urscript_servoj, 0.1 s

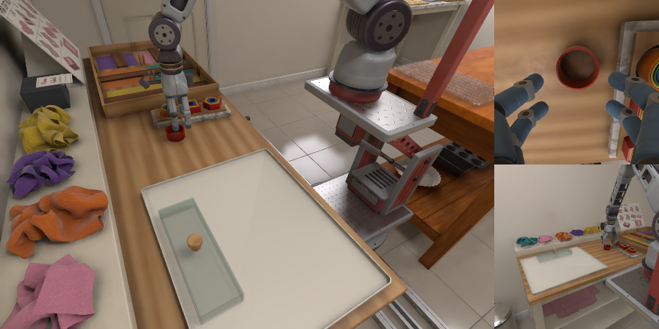R joints 20 44 105 0 31 77, 750 -192 910, 0 0 -100, -13 -99 0, 71, tips 18 -44 147, 18 43 147, -18 43 147, -18 -43 147. Torso joints 504. Base. Camera 914 527 1359, -37 -65 -67, -88 47 4
servoj([0.3543, 0.7679, 1.8256, 0.0021, 0.5462, 1.3444])
rq_move(111)
set_thumb([0.018, -0.044, 0.147])
set_index([0.018, 0.043, 0.147])
set_middle([-0.018, 0.043, 0.147])
set_ring([-0.018, -0.043, 0.147])
set_torso([0.504])
set_base([0.000, 0.000, 0.0000])

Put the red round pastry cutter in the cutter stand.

servoj([0.3537, 0.7739, 1.8264, 0.0014, 0.5380, 1.3460])
set_middle([-0.018, 0.044, 0.147])
set_ring([-0.018, -0.044, 0.147])
set_base([0.000, 0.000, -0.0004])
